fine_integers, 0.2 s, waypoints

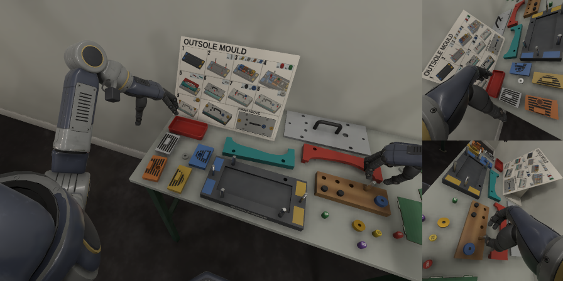R 536 -311 98, 0 0 -100, 25 97 0, 27, tips 15 26 124, 24 68 125, 7 68 125, -10 40 65, -22 39 59. L 486 340 163, 0 0 -100, -71 70 0, 96, tips 15 12 123, 21 -106 124, 4 -106 125, -13 -107 122, -28 -104 102. Base. Camera 106 26 606, 60 22 -77, 34 -94 0
53642,-31112,9803,-4016,-31106,-40,2694,1470,2592,12440,2421,6803,12518,664,6770,12485,-975,4039,6549,-2151,3935,5925,48562,33995,16327,12091,-28961,-27,9600,1505,1200,12308,2110,-10567,12423,401,-10620,12530,-1254,-10689,12155,-2814,-10437,10222,0,0,0

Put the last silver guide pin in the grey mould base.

54096,-31756,9232,-4039,-31149,53,2696,1482,2602,12363,2414,6756,12512,662,6777,12482,-979,4025,6516,-2123,3929,5868,48553,34004,16360,12086,-28959,-6,9600,1505,1200,12308,2110,-10567,12423,400,-10620,12530,-1254,-10689,12155,-2815,-10437,10222,5,5,2
